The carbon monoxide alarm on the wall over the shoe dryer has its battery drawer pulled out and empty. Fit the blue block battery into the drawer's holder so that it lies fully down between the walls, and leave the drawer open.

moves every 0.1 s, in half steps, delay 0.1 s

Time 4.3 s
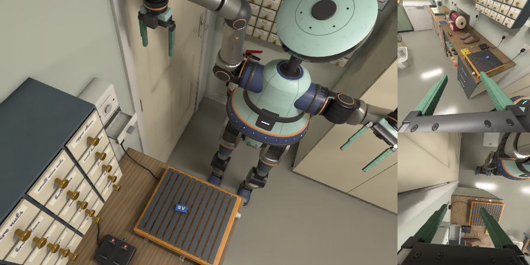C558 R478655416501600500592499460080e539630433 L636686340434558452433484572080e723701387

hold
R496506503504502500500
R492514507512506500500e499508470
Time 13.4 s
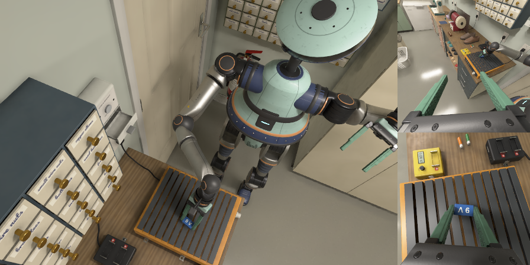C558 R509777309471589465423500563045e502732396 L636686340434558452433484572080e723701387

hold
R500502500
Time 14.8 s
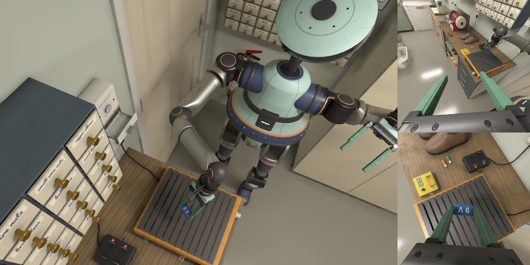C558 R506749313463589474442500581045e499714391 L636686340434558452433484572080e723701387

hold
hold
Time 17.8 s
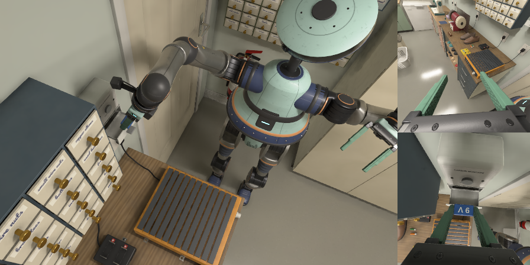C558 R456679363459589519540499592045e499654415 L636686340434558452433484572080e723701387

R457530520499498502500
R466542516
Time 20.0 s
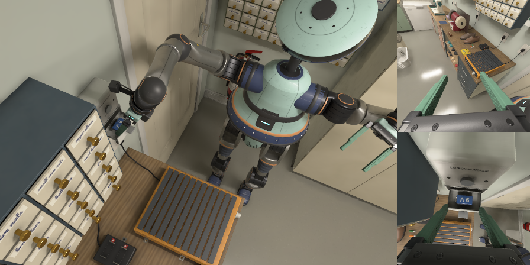C558 R457684363458589516539502592079e494656420 L636686340434558451433484572080e723701387

R577478465494500503500
R558488473
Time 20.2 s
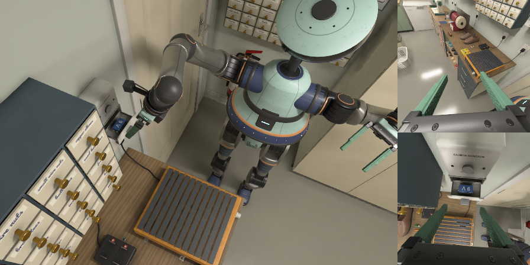C558 R466680359456589513539505592080e498653418 L636686340434558451433484572080e723701387

R534496484
R516500493498500499500
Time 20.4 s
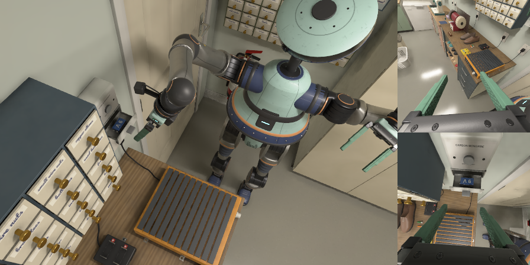C558 R471679357456589512539507592080e500652416 L636686340434558452433484572080e723701387

hold
hold
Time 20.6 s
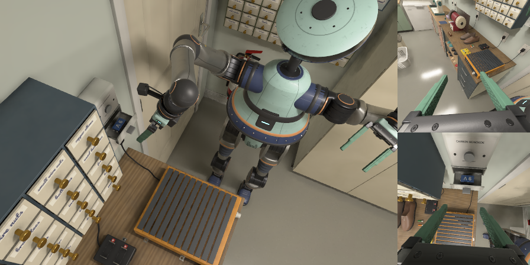C558 R473679356456589512539507592080e501652415 L636686340434558452433484572080e723701387

hold
hold
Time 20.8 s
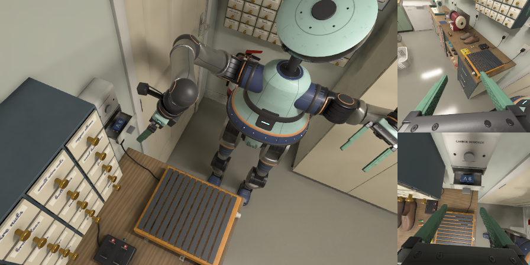C558 R473679356456589512539507592080e501651415 L636686340434558452433484572080e723701387

hold
hold
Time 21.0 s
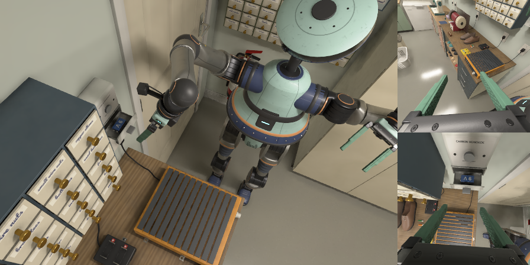C558 R473679356456589512539507592080e501651415 L636686340434558452433484572080e723701387

hold
hold
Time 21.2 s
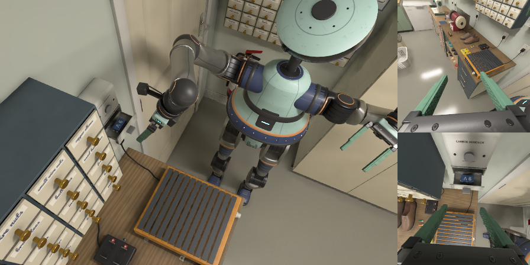C558 R472679356456589512539507592080e501652415 L636686340434558452433484572080e723701387

hold
hold
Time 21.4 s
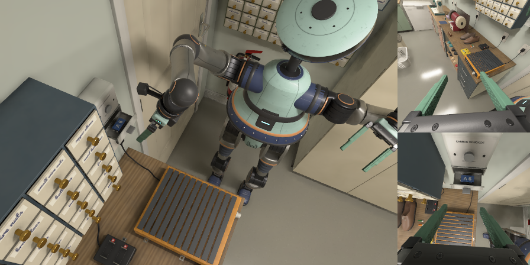C558 R472679356456589512539507592080e501652415 L636686340434558452433484572080e723701387

hold
hold
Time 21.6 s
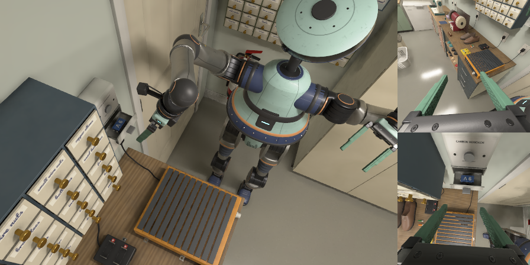C558 R472679356456589512539507592080e501652415 L636686340434558452433484572080e723701387

hold
hold
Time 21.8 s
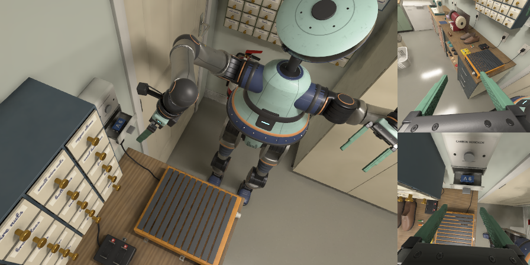C558 R472679356456589512539507592080e501652415 L636686340434558452433484572080e723701387

hold
hold
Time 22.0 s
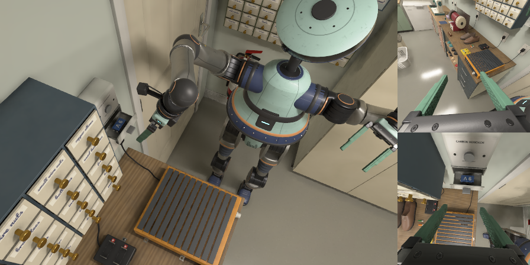C558 R472679356456589512539507592080e501652415 L636686340434558452433484572080e723701387

done
